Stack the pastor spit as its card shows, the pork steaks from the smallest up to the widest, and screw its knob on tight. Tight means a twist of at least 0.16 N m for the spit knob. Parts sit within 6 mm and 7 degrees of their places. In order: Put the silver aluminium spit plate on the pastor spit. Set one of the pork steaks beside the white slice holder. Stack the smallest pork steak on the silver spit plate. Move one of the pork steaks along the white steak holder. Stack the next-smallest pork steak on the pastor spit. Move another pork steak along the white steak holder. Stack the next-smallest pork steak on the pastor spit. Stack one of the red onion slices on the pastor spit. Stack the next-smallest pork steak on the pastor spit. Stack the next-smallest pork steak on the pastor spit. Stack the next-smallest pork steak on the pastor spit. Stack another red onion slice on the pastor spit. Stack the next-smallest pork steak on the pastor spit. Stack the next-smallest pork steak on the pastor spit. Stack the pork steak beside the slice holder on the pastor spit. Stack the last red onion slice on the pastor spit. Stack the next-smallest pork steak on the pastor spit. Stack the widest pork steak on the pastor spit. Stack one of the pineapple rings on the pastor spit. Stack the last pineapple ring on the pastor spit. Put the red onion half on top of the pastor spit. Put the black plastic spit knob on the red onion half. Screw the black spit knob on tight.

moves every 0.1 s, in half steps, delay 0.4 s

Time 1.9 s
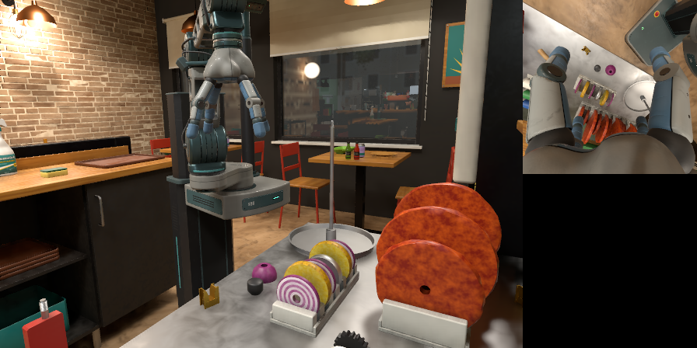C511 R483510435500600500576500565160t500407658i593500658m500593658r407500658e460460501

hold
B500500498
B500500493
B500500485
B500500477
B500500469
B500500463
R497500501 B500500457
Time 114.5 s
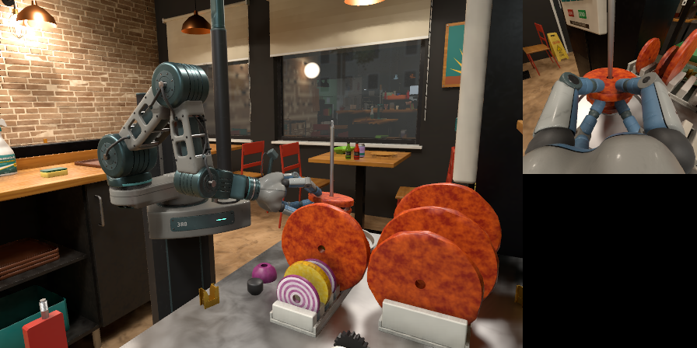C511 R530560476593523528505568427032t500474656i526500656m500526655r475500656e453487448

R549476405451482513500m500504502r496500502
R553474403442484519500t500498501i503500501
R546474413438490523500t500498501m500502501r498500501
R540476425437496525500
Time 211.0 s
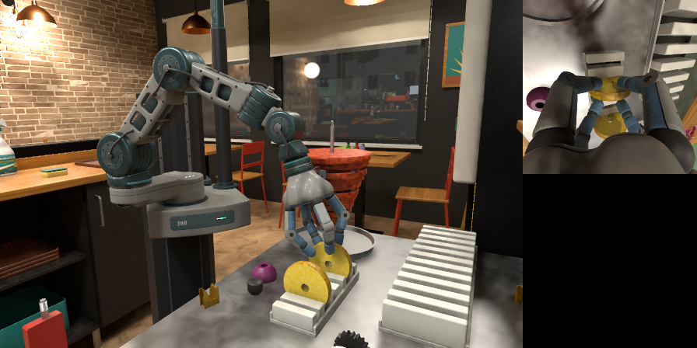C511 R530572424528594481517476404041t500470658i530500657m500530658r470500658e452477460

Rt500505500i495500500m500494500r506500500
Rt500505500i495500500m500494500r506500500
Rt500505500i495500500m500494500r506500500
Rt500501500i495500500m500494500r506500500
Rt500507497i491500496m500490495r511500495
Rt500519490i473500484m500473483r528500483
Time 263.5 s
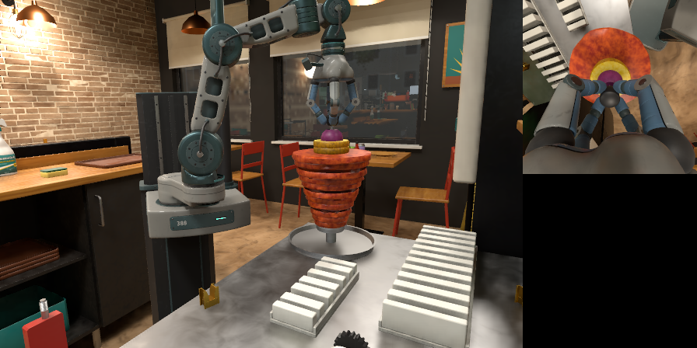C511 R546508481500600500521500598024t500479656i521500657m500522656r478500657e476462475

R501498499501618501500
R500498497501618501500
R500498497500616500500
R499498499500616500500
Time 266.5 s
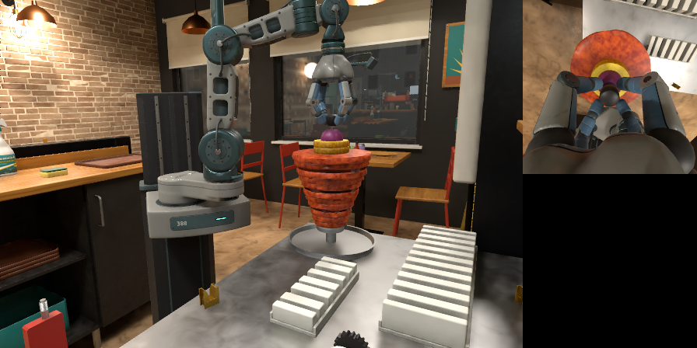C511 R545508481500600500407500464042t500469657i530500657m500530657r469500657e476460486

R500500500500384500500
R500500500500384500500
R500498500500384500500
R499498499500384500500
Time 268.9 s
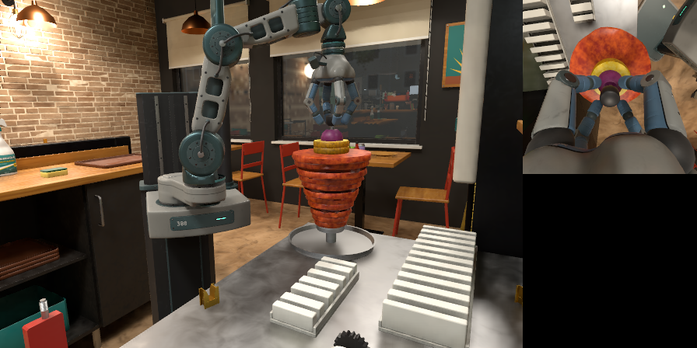C511 R546508481500600500480500598046t500467657i533500657m500532658r467500657e476462476

hold
hold
hold
Rt500504500i496500500m500495500r504500500
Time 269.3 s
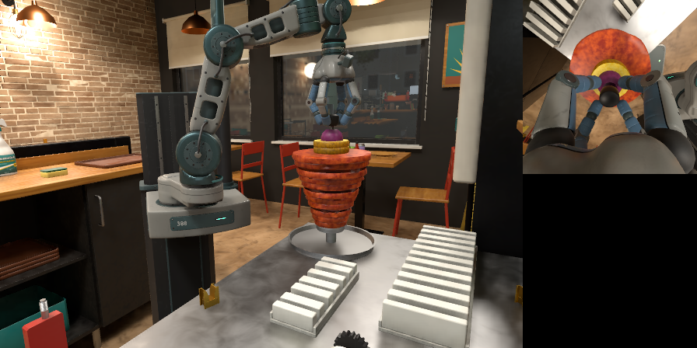C511 R546508481499600500414499552046t500467657i533500657m500532658r467500657e477463475

hold
Rt500505500i496500500m500495500r504500500
Rt500505500i496500500m500495500r504500500
Rt500504500i496500500m500495500r504500500
Rt500505500i496500500m500495500r504500500
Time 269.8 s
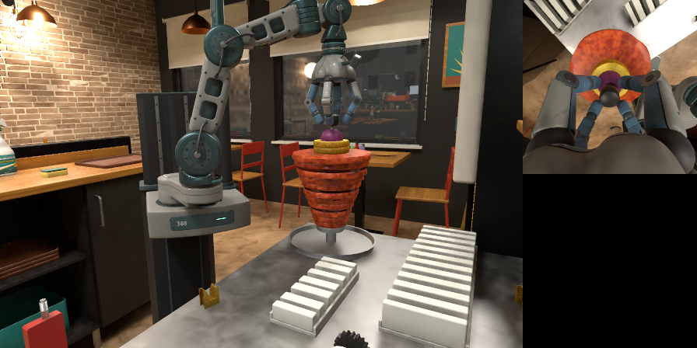C511 R546508481499600500409500541044t500468657i532500657m500532658r468500657e477463475

Rt500505500i496500500m500495500r504500500
Rt500499500i496500500m500499500r504500500
R500500500500524500500t500499500i496500500r499500500
R500500500500568500500t500502499i499500499m500496498r502500499
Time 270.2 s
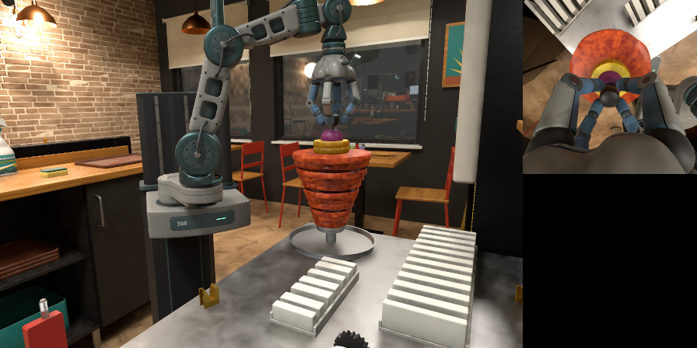C511 R546508481499600500409500542032t500475657i527500657m500525658r473500657e477463475

R500500500500602500500t500515494i482500491m500479490r519500491
R500500500500614500500t500525486i467500478m500463477r536500478
R500500500500616500500t500531480i457500468m500454465r544500467
R500498500500616500500r543500468e499500499
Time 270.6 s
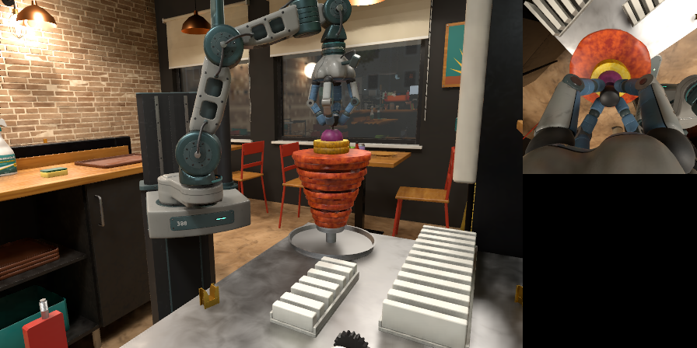C511 R546508481499600500412500547030t500475658i523500658m500524658r475500658e477463475

R500498500500616500500i459500469
R500498500500616500500
R500498500500616500500
R500498500499614501500
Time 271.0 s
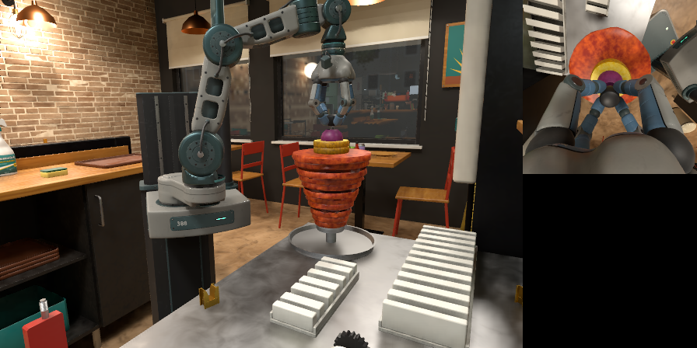C511 R546508481500600500470499595025t500479656i521500656m500522657r477500657e476462476

R500498500499616501500
R501498499500616500500
R500498497500616500500
R500498497500616500500
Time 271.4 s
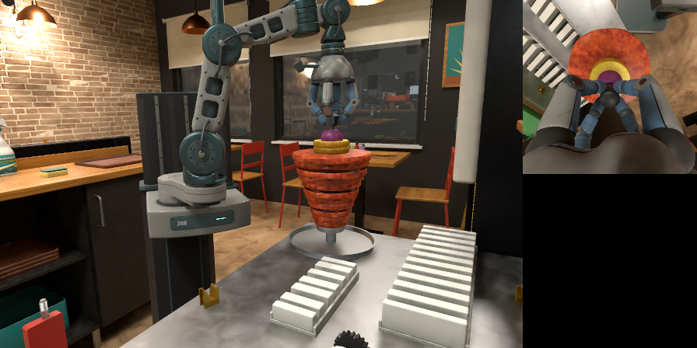C511 R545508481500600501551499586024t500479656i521500656m500522657r478500657e476462476

R500498497500616500500
R499498499500616500500
R499498499501616501500e503500503
R499498499501616501500
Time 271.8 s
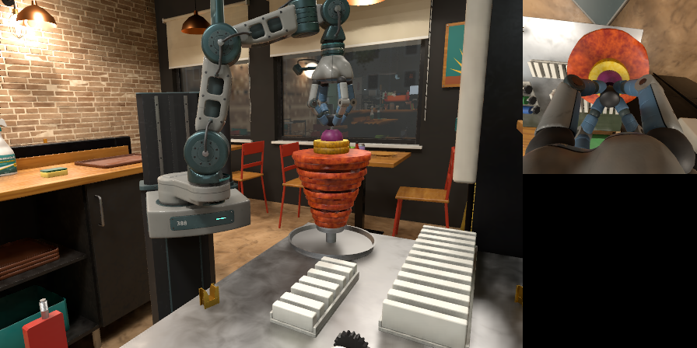C511 R546508481500600500598500519024t500479656i521500656m500522657r478500657e476461478

R499498499500616500500
R499498499500616500500
R499498499500614500500
R499498499500616500500
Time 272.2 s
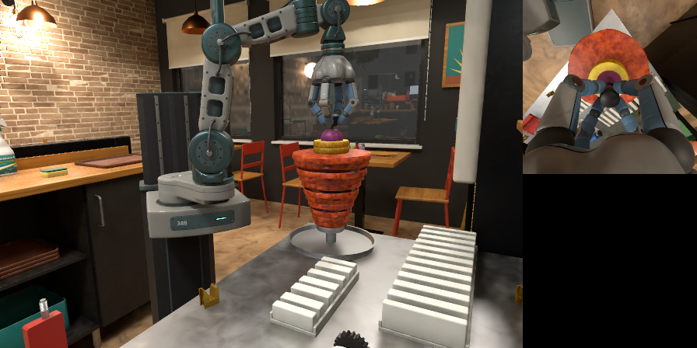C511 R546508481500600500580500440024t500479656i521500656m500522657r478500657e475461479

R499498499500616500500
R499498499500616500500
R497498500500616500500
R497498500500616500500
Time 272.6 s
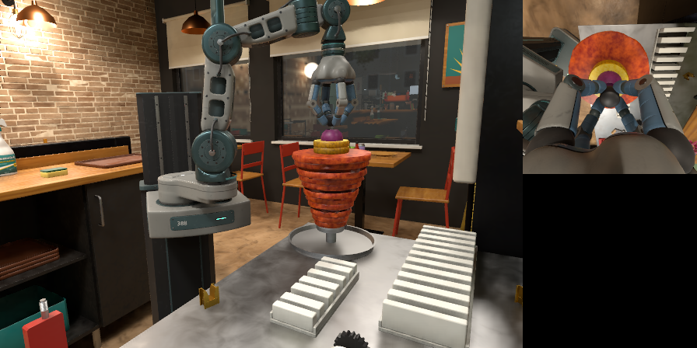C511 R546508481500600500509500400024t500479656i521500656m500522657r478500657e476461481

R497498500500590500500
R497498500500544500500
Rt500529482i459501470m501455465r543501468
hold
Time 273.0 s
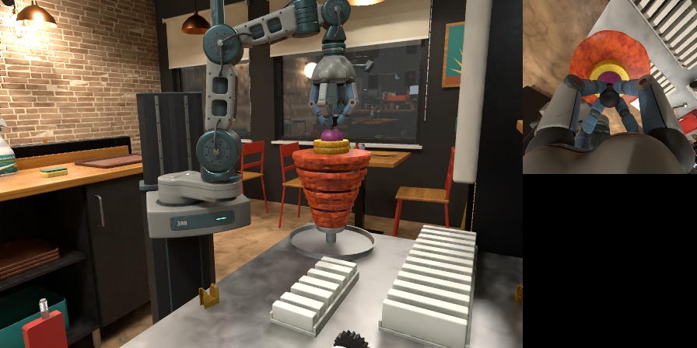C511 R546508481500600500432500427024t500479656i521500656m500522657r478500657e476460485

hold
Rt500516492i477501488m501474486r524501487
Rt500500499i500500499m500501500r499500500
R497498500500500500500t500498500i502500500m500502500r498500500
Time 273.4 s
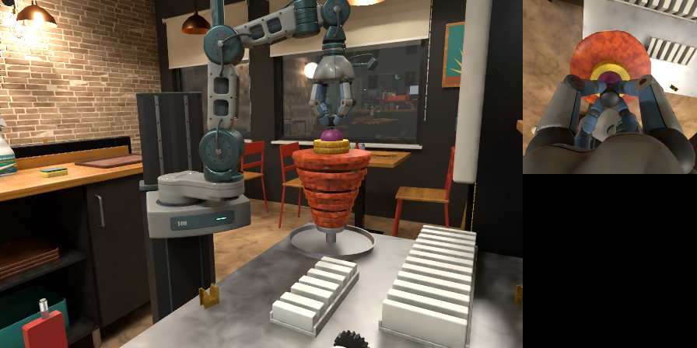C511 R546509481499600500408499460024t500479656i521500656m500522657r478500657e476460487

Rt500496500i504500500m500504500r496500500
Rt500492500i508500500m500509500r492500500
Rt500491500i509500500m500509499r492500500
Rt500494501i506500501m500506500r495500501
Rt500498501r498500500
R500500500500474500500
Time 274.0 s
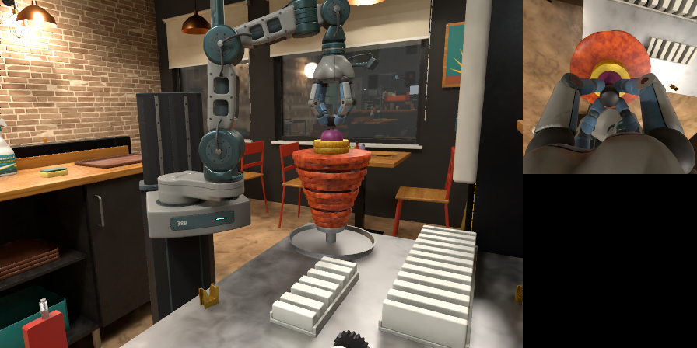C511 R546508481499600500408499461032t500474657i525500657m500525658r474500657e476460487

R500500500501430499500
R500500500501398499500
R500500500500386500500
R500500500500384500500
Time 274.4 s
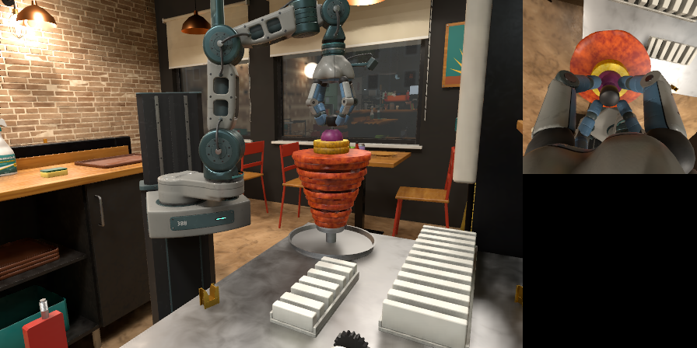C511 R545508481499600500409499459047t500467658i532500657m500533658r468500657e476460487

R500500500500386500500
R499500499500386500500
R500500500500386500500
R500500500500386500500
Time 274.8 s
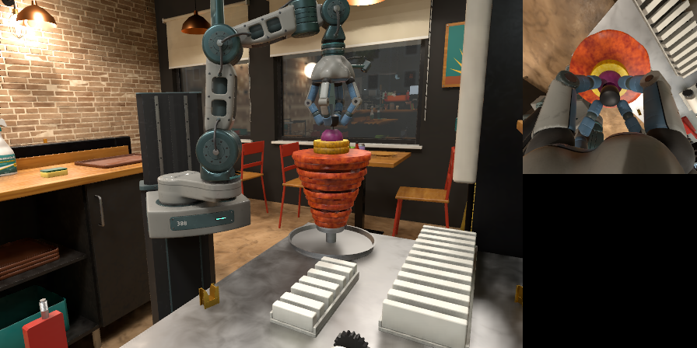C511 R546508481500600500459500409047t500467658i532500658m500533658r468500657e476460484

R500500500500386500500
R500498500500384500500
R500500500501384501500
R500500500501386501500
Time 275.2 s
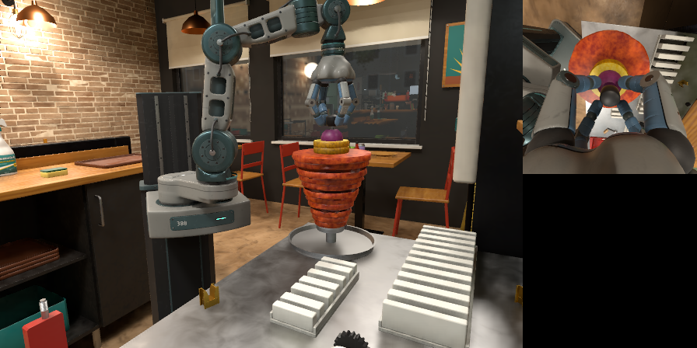C511 R546508481500600499540500408047t500467658i532500658m500533658r468500657e476461481

R500500500500386500500
R500500500500384500500
R499500499500386500500
R500500500500386500500
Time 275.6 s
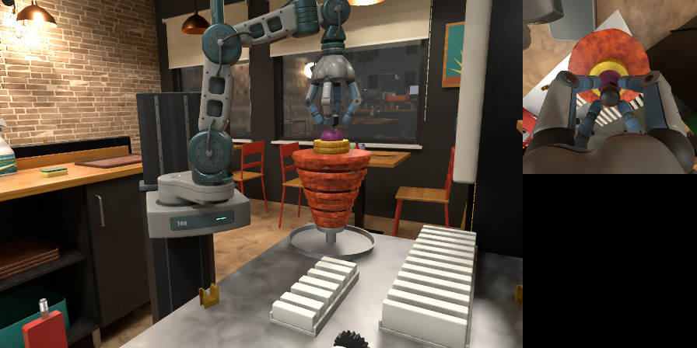C511 R546508481500600500595500468047t500467658i532500658m500533658r468500657e476461479

R500500500500386500500
R500500500500410500500
R500500500500454500500
hold
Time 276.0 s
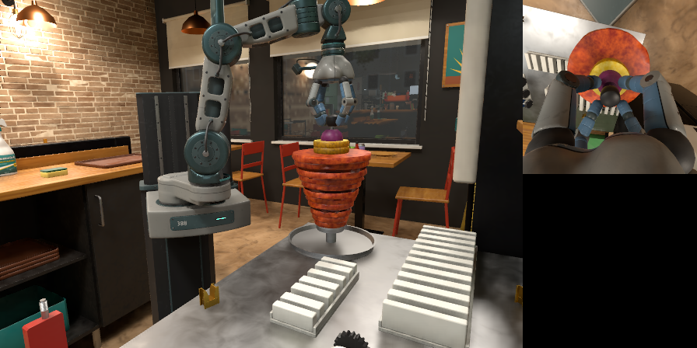C511 R546508481500600500587500549047t500467658i532500658m500533658r468500657e476461477

hold
hold
Rt500506500i495500500m500495500r504500500
hold
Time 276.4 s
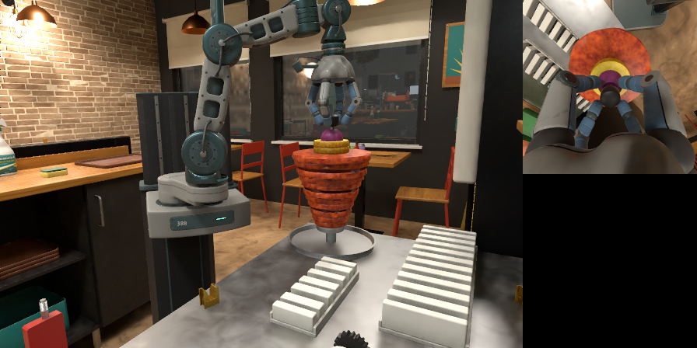C511 R546508481500600500552500586047t500467658i532500658m500533658r468500657e476462476

Rt500506500i495500500m500494500r504500500
Rt500506500i495500500m500494500r504500500
Rt500506500i495500500m500494500r504500500
Rt500506500i495500500m500494500r504500500
Rt500500499i495500500m500499500r504500501
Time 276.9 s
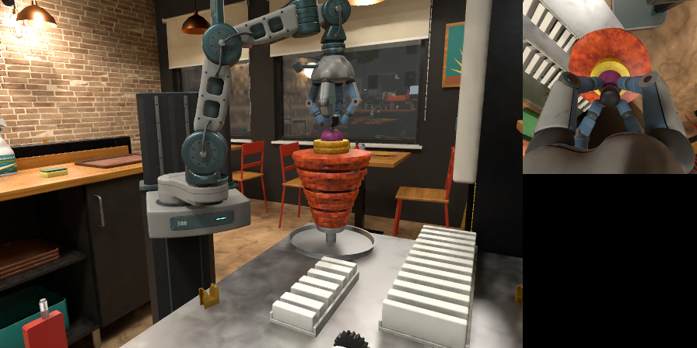C511 R546508481500600500552500585039t500472658i529500658m500530658r470500657e476462476

Ri500500499r505500500
R500500500500524500500t500509496i489500495m500487494r509500496
R500500500500566500500t500522490i472500484m500470483r526500485
R500500500500596500500t500531483i458500471m500456470r540500472e499500499
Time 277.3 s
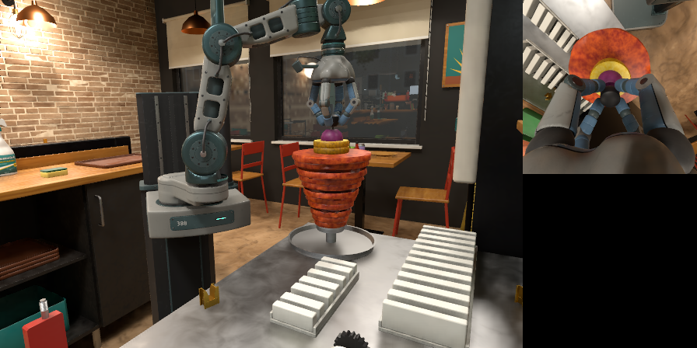C511 R546508481500600500552500585030t500477659i525500658m500525658r474500657e476462476

R500500500500608500500t500532480i456500467m500454466r542500468
R500498500500610500500
R500498500500610500500
R500498500500610500500r541500469
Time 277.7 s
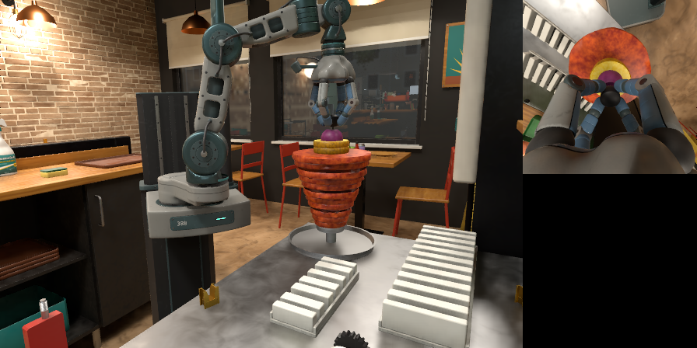C511 R546508481500600500569500572027t500478657i523500657m500524658r477500657e476462477

R500498500500610500500
R501498499500610500500
R501498499499610499500
R500498497499610499500
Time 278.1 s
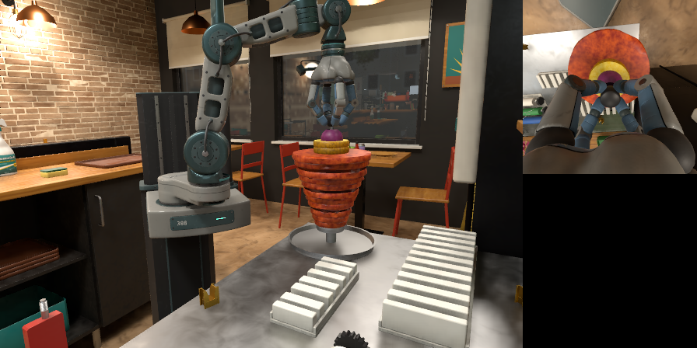C511 R545509481500600500600500503025t500479657i522500657m500523657r478500657e476461477

R500498497500610500500
R500498497500610500500
R500498497500610500500
R499498499500598500500
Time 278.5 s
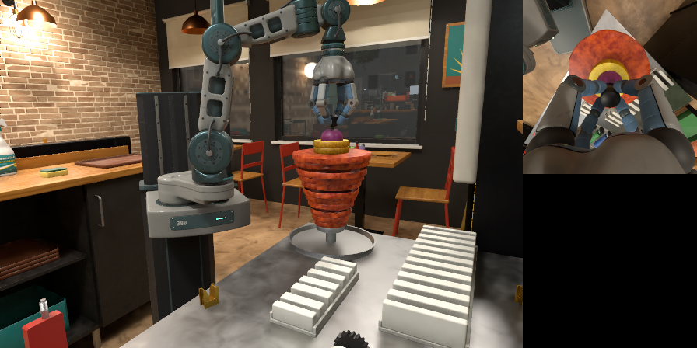C511 R546509481500600500572500430025t500479657i522500657m500523657r478500657e476461479

R499498499500578500500e500500503
R499498499500562500500
R499498499500556500500
R499498499500554500500
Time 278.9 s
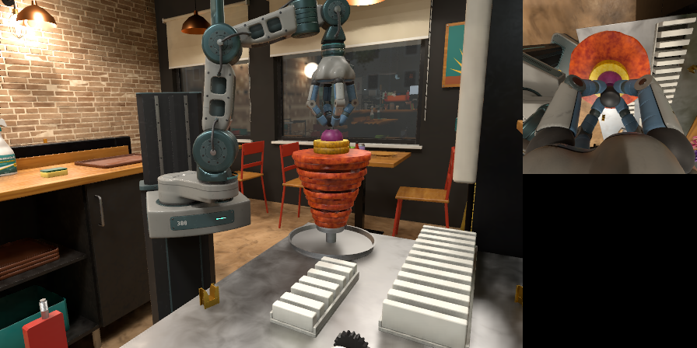C511 R546509481500600500500500400025t500479657i522500657m500523657r478500657e476460482

R499498499500554500500
R499498499500554500500
R499498499500556500500
R499498499500556500500
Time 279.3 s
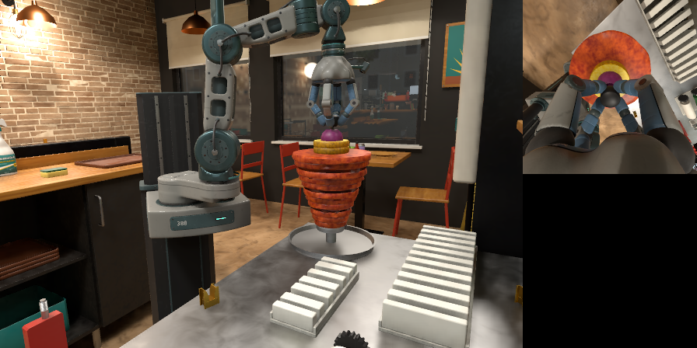C511 R546509481500600500452500412025t500479657i522500657m500523657r478500657e476460483

R497498497500556500500
R499498499500544500500
R499498499500526500500
hold
